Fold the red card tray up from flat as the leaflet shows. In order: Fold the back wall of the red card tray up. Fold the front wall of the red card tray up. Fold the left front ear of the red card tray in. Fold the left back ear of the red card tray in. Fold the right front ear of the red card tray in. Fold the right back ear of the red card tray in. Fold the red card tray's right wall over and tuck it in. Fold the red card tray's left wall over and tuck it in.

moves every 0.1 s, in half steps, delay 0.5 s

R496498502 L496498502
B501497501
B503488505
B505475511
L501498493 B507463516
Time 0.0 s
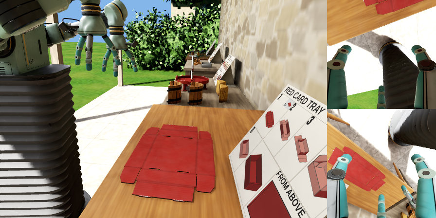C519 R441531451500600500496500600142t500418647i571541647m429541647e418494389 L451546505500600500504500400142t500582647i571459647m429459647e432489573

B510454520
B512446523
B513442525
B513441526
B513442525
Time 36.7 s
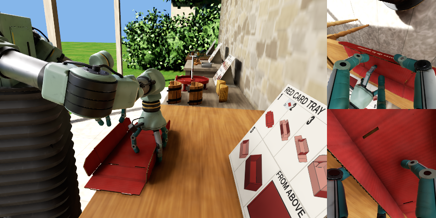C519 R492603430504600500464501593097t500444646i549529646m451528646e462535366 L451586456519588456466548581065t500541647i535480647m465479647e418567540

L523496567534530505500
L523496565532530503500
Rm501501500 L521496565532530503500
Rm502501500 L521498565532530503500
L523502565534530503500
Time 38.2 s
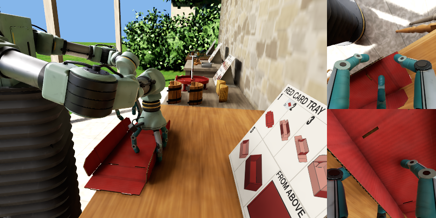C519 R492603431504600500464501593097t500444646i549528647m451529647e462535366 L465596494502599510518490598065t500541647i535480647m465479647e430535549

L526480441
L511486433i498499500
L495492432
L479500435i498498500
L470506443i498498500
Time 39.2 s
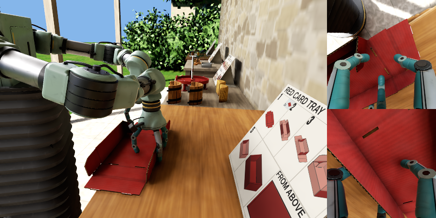C519 R492603431504600500464501593097t500444646i549528647m451528647e462535366 L477592474502599510518489598065t500541647i535480647m465479647e440531529

L494500498i501500500
hold
Rm502500501
Li501500500
L511492514i502500500
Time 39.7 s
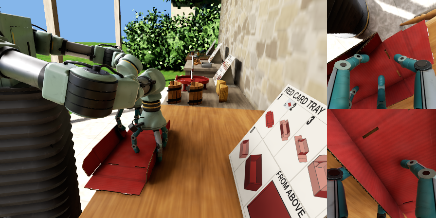C519 R492603431504600500464501593097t500444646i549528647m451528646e462535366 L470595468503599510518489598065t500541646i534479647m465479647e440534526

L533480535
L556470558
L571464569
Rm502501500 L581464573
L589466572i499500500
L598472556500500500500
L603480530
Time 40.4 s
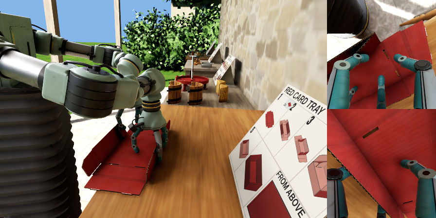C519 R492603431504600500464501593097t500444646i549528647m451528647e462535366 L472594470502599510518489598065t500541647i535479647m465479647e440533527

L590498504
L564522493
Ri502498500 L530544493
L500556498
L472548505
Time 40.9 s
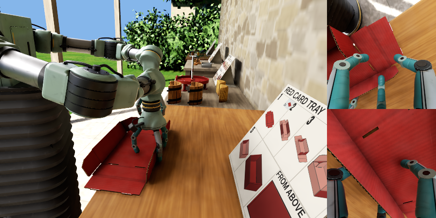C519 R492603431504600500464501593097t500444646i549528647m451528647e462535366 L491587486502599510518490598065t500541647i535479647m465479647e441525530

Ri501497501 L446526510
Ri501497502 L428508507
L422496493
Ri501497502 L425496475e487514533
Rm501500500 L436496455e496518502
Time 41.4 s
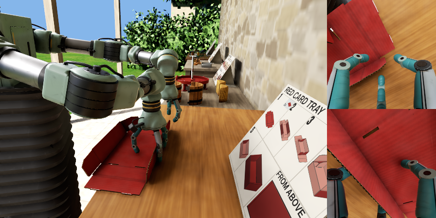C519 R492603430504600500464501593097t500444646i549529646m451529647e462535366 L505593486502599510518490598065t500541647i535479647m465479647e444527517

L453496440e503516478
L471496427m503499500e512508453
L487498430
Ri501497502 L502500442
L512500455
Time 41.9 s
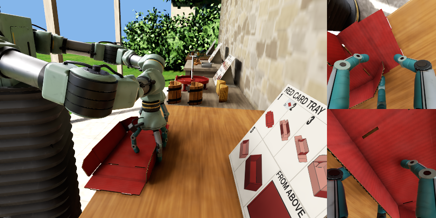C519 R492603431504600500463501593097t500444646i549528646m451528647e462535366 L490596485503599510518489598066t500541647i535479647m463480647e440531530

L518500463
L517498471
L509498484m499499500
Ri501497502 L498496508
L486492539m498499500
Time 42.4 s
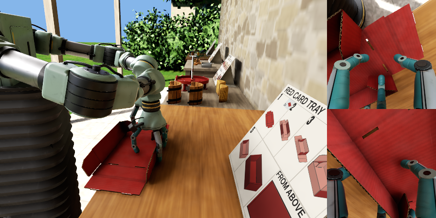C519 R492603431504600500463501593097t500444646i549528646m451528647e462535366 L484596471502599510518490598064t500541647i535479647m466480647e442533522

Rm502501500 L478480555498500500500
L478464557496500500500m498500500
L484446541494500500500
L491434524492500502500
L494440508
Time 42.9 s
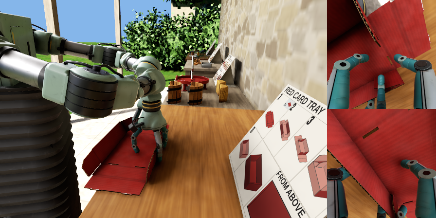C519 R492603430504600500464501593097t500444646i549529646m451528647e462535366 L487596466502599510518490598064t500541646i535479647m467480646e443532515

L498462502496500502500
hold
hold
hold
Rm502501500
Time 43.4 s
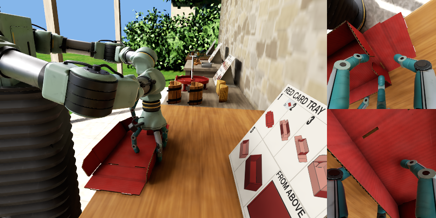C519 R492603431504600500464501593097t500444646i549528647m451528647e462535366 L484588476502600507518493598065t500541647i535479647m465479646e441528528

hold
Ri501497501 L494500500t500508500i507496500m494496500
L490504500498500496500t500516500i514492500m486492500
L484510501496500494500t500523500i521489500m480489500
L482510501496500494500t500526500i523487500m477487500
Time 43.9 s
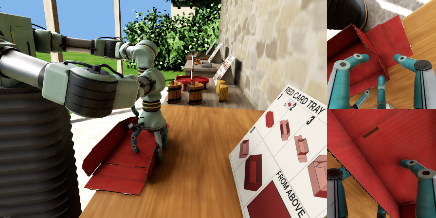C519 R492603431504600500464501593097t500444646i549528647m451528647e462535366 L484583476501600505518495598065t500541647i535479647m464479646e441525530

L480512501496500494500t500526500i523487500m478487500
L480512501496500494500t500523496i523487495m477487495
L480512501496500494500t500525488i523487488m477487488
L480510501496500494500t500525483i524486484m476486484
L480510501496500494500t500520485i519489486m481489486
L482510501496500494500t500511491
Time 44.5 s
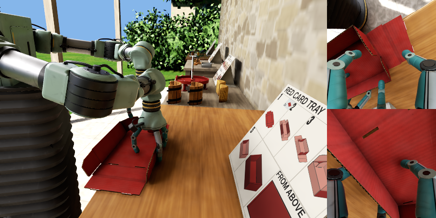C519 R492603431504600500464501593097t500444646i549528647m451528647e462535366 L481585476504600503518496598112t500565647i555468647m445468647e440527532

L482510501496500494500t500504496
L482512501496500494500i502499498m498499498
R496514496498498496500 L484514499
R498516496498498498500 L492522500
R498516496500498500500 L500528500
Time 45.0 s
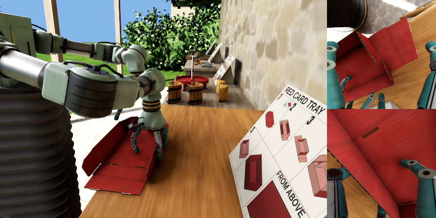C519 R492603431504600500464501593097t500444646i549528647m451528647e462535366 L477588476509600500518498598142t500605631i591447633m409448633e437532537

L508528498
L514520495
L520510495
L524500495500500502500
L528496495
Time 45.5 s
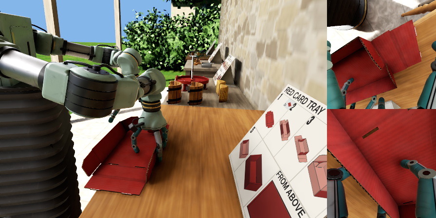C519 R492603431503600500464501593097t500444646i549528646m451528647e462535367 L474591476512599497518500598142t500609627i596445629m405445629e435536540

L530494493500500502500i498501502
Rm502501501 L530496495502500502500
L526500495502500504500i497501503
L520506495502500508500i496501503
L512512498502500512500
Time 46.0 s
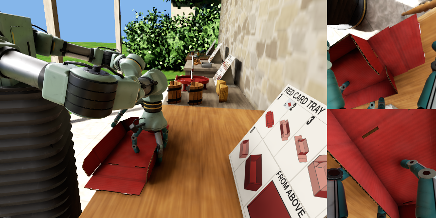C519 R492603431501600501463499593097t500444646i549528646m451528646e462535367 L478596475511599497518500598142t500609627i597444627m405445629e435538537

L502516500503500514500i495501504
L496518502504498510500i496501503
L494518502
R498508496496500496500i500497501 L492516502i496501503
R500496496498502498500m502500499 L494514502502500498500
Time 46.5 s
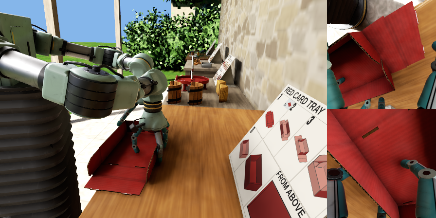C519 R492603431501600501463499593097t500444646i549528646m451529647e462535367 L484595474507600498519501598142t500609627i598444626m405445629e438536532

R504482498498504500500 L496512502
R506466498500504500500i501497501 Li496501503m501500501
R508450500500504500500i500501500m499500500
R506438500m498500500 Lm502500501
R506430500i499502499 L496508502i495501503m503500502
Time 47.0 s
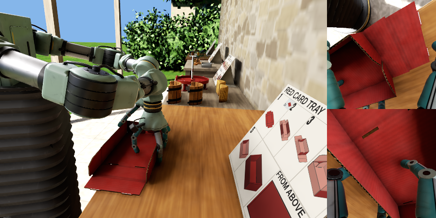C519 R492603430501600501464500593097t500444646i549528647m451529647e462535367 L483598474499600499518501598142t500609627i596445628m404445628e439536529

R504426500 L490508502504496498500m503500502
R504438500 L486508505504494498500
R502462500 L484508505504494498500
L484508505504494498500i498499501m503500502
hold
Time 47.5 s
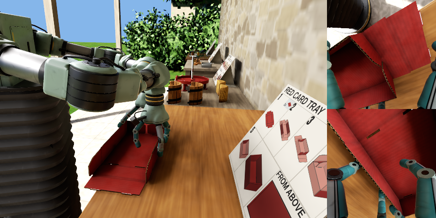C519 R493596430500600500467500594096t500444646i549527647m452528647e463531367 L483599474499600498519502598142t500609627i596445628m403445627e439537529

Li499498500m504500503
Li498498500
Li498498500m505500503
Li499497500
L492506502
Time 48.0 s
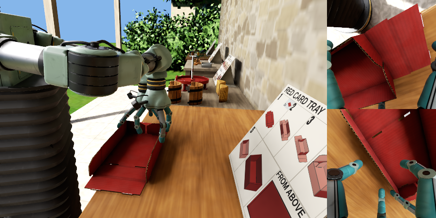C519 R494585430500600500467500594096t500444646i548528647m452528646e464524366 L482598474499600499516502599142t500609627i594447630m403445627e438537530

L490508504m505500503 B500500498
L490506508502498500500 B500501495
L488506511502496500500 B501502493
L487506515i495500503m503500502 B501503491
L487506517504494500500 B501503489
L485506521504494500500 B501503486
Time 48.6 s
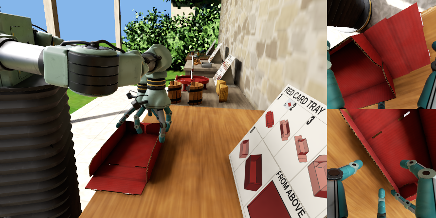C519 R494585430500600500467500594096t500444646i548528647m452528646e464524366 L481599474500600499515501599142t500609627i597444627m405445629e438537531

L486506523502492500500i496500503 B501504484
L486508527502492500500m503499502 B502505482
L485506530502490500500 B502505481
L483506532504490500500 B502505480
L484506532504490500500i495501504 B502506479
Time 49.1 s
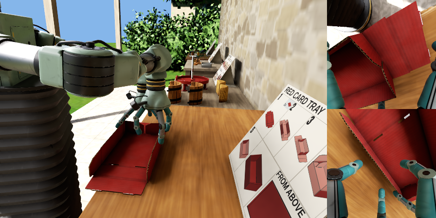C519 R494585427500600500469500595096t500444646i548528647m452528646e461524364 L481599474500600498515501599142t500609627i596444628m405445629e439538532

L482506533504490499500m504500503 B502506477
L483506535502488500500i495502504 B502506476
L482506536502488500500m505501503 B502507476
L482506536504488499500i495502504m505501504 B502507476
L481506539504488499500 B502506475
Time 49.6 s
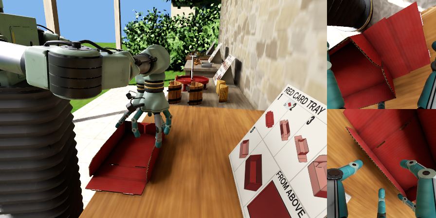C519 R493585421500600500475500597096t500444646i548528647m452528646e456524360 L481599475500600498515502599142t500609627i596443627m404444628e443539535

L480506539504488499500 B503506475
L482506537502490500500 B503507476
L483506538502490499500m505501504 B502506477
L486506537504490499500 B501506478
L483506534504490499500i496502504m506501504 B502506479
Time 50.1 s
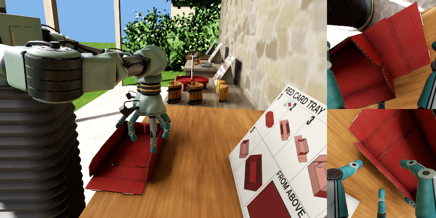C519 R490585412500600500484500599096t500444646i548528647m452528646e449524355 L481599474500600498515502599142t500609627i596444628m404445628e448539538

L485506532504490499500 B502505481
L486506532503492501500 B502504482
L487506528503492501500m505501503 B501504484
L485506524503494501500i494503505 B501504486
L487506522504494499500i493503505 B501504488
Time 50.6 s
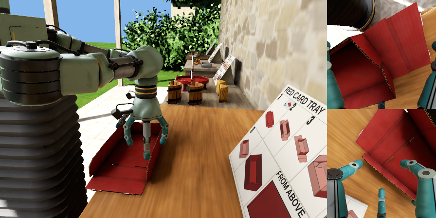C519 R487585404500600500493500600096t500444646i548528647m452528646e441524351 L481599475500600498515502599142t500609627i595444628m404444628e454540541

L488506520504496500500m503501502 B501503490
L491506516503496501500m503500502 B501502493
L493508514i494501504 B500501495
L496508510i495500503m503499502
Li495499503
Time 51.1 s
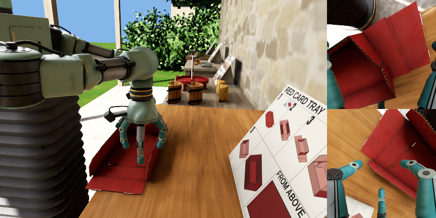C519 R485585398500600500499500600096t500444646i548528647m452528646e435524348 L481599475500600498514502599142t500609627i597445627m406445629e458540543

L496506506
hold
Li496500503
Lm506501504
L495506504504498498500
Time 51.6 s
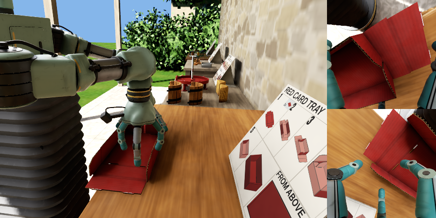C519 R484585396500600500501500600096t500444646i548528647m452528646e433524347 L481599475500600498514502599142t500609627i595446629m404445628e459541543

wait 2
L498498501500500500500
R486498502t500506500i495497500m505497500
R450498504496506500500t500512500i490494500m510493500 Lm504501503
R412498507492510501500t500511500i489494500m510493500
R390500507490512502500i494497500m506496500 Lm503500502
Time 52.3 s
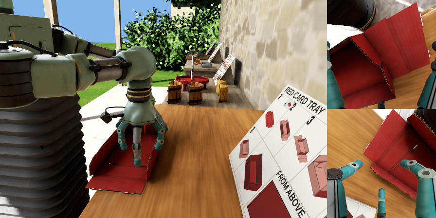C519 R484585396500600500501500600096t500444646i548528647m452528646e433524347 L481599476500600498514502599142t500609627i596445628m405444628e459541544

R386500507490514502500t500509499i488493498m513493498 Li494501504
R386500507490514502500t500504500i497498500m504498500
R395506507490512502500t500509499i488493498m512494498 Lm503500502
R420522505493510503500t500499501i502501501m497502501
R453540502m497502501
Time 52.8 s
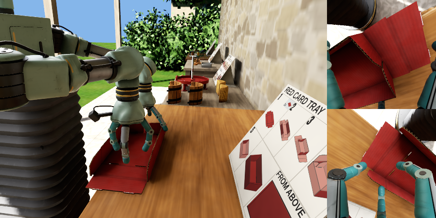C519 R473585397500600497505503600075t500455646i539522647m460522646e430524344 L481598475500600498514502599142t500609627i596445628m405445629e459541544

R487554499498504501500 Li495499503
R512554497t500499500 Lm504499502
R539534495i501501500
R559512495 Li495499503
R568500502 Lm503499502
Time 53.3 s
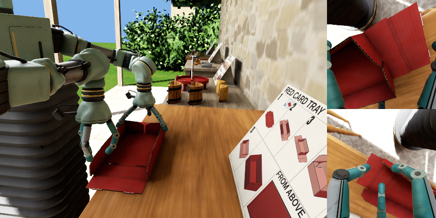C519 R451588398499599490515510598058t500462646i531518646m469518646e425526339 L481598475500600498514502599142t500609627i595446629m404445629e459541544

R567498515 Li495499503
R562496530
R552496546
R537496558 Li496500503
R523496564 Lm505499503
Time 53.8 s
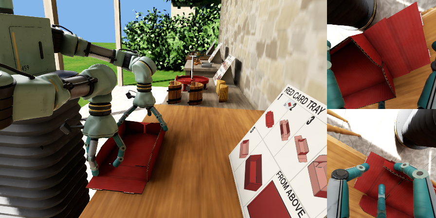C519 R457596397498599489516511598065t500460647i535520647m465520647e425532341 L481598475500600498514502599142t500609627i595445629m405445629e459541544

R509496557i498504500
R498498546 Li496501503
R488498540
R486498534i500502500 Lm505500503
R489498520 Li496501503
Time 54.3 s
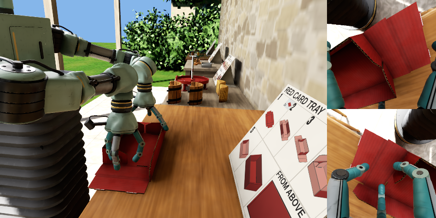C519 R470596405498599489515511598064t500460647i536518647m465520647e434532350 L481598476500600498514502599142t500609627i595444628m403445628e459541544

Ri501501500
R496498502
Ri502500500
hold
Lm503499502
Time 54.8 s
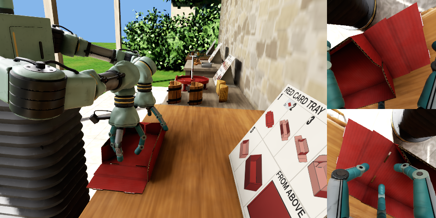C519 R469596415499599489516511598064t500460647i534521647m465520647e439533359 L481598476500600498514502599142t500609627i595445629m405445628e459541544

R500496494i502499500 Li496499503
R508488468
R519476436i502499500 Lm504500503
R526460411 Lm504501503
R529450403500498500500i501500500
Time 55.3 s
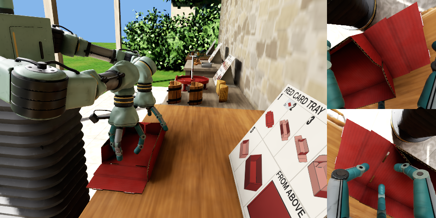C519 R469596416498599490516511598065t500460647i534521647m465520647e439533359 L481598476500600498514502599142t500609627i596445629m405445629e459541544

R546450413i499500500 Li494501504
R565462432 Lm503501503
R574488458 Li494502504
R565512479 Lm504501503
R536536494
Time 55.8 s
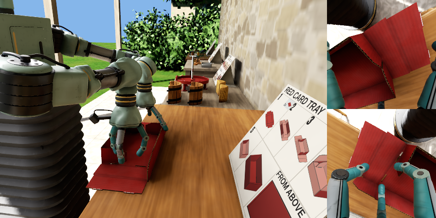C519 R473592404498599490516511598065t500460647i536520647m465520647e436529353 L481598476500600498514502599142t500609627i597444628m405444628e459541544

R504548498 Li497500502
R469546504 Lm505501504
R449532508 Li498499502
R437516515 Li497499502
R433504526
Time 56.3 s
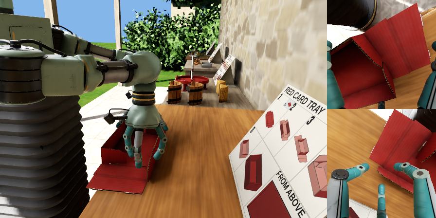C519 R487588392498599490515510598065t500460647i535520647m465520647e435523351 L481598476499600498514502599142t500609627i594446630m404445628e459541544

R438500543 Li496500503
R450498556
R468498568
R485498573
R500498567 Li495501504
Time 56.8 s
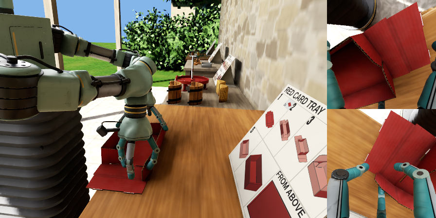C519 R479597394499599489515511598065t500460647i535520647m464520647e433529349 L481598476500600498514502599142t500609627i596445628m404445628e459541544

R512498554m501503500
R519498540500500500500
R522498532i500501500m500502500
R517498519m500502500 Li494501504
R505496507
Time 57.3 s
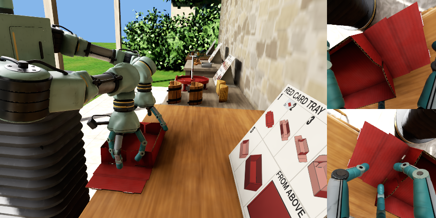C519 R471597407499599489515511598064t500460647i535520647m465518647e435532352 L481598476500600498514502599142t500609627i597444628m405445629e459541544

R488490481m499501500
R476482464502500499500
R477466460504500498500m498500500
R483450470506500500500 Li496499502
R491436484506500500500m499499500
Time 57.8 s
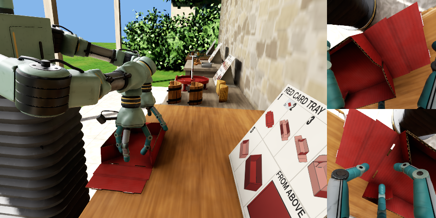C519 R475597415498599489515511598064t500460647i535520647m466521647e440532361 L481598476500600498514502599142t500609627i595445629m404445628e459541544

R497436493506500500500 Li497499502
R499454498
Li497499502
R498494501 Li496499502
hold
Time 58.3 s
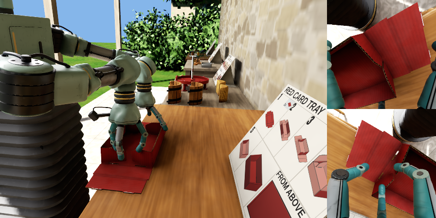C519 R471590409499600492515508599065t500460647i535521647m465521647e437529354 L481598476500600498514502599142t500609627i595446629m404445628e459541544

hold
R482502484516498498500 Lm505500504
R464504465532496498500
R452508447542496496500
R449508445543496495500
R450508447543496495500 Lm506502505
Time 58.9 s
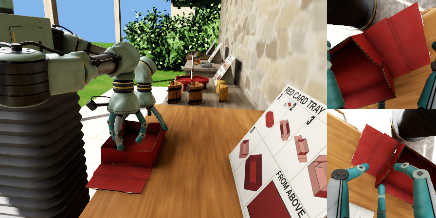C519 R471583408499600494515506599065t500460647i535521647m465521647e436525351 L481598476500600498514502599142t500609627i595445629m404445628e459541544

R451508451543496495500 Li498499501
R451508451543494495500
R451510451543494495500
R454520452542496496500
R458534457537496495500 Lm506502504
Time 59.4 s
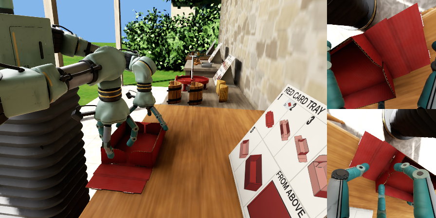C519 R464584401501599516512484598065t500460647i535521647m465521647e421532337 L481598476500600498514502599142t500609627i595445629m404444628e459541544

R471552471527498497500
R484562487 Li498499501m506502504
R494568502
R499564509 Lm504500503
R501546519 Lm503499502
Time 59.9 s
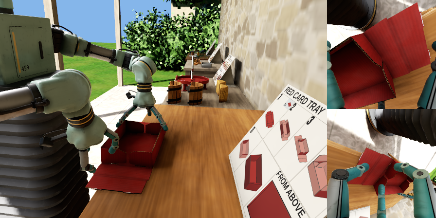C519 R453587391504587549507451587065t500460647i535521647m465520647e393538322 L481598476500600498514502599142t500609627i595445629m404444628e459541544

R503524527 Li496499502
R503504533 Lm503499502
R502490532
R504474524
R503460518
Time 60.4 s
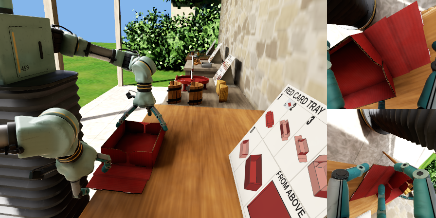C519 R450601388504581559506441580065t500460647i535521647m465520647e385543321 L481598475500600498514502599142t500609627i596445628m406446630e459541544

R507442517e519478499
R508430520
R513424527
R514426538 Li498499501
R517430547
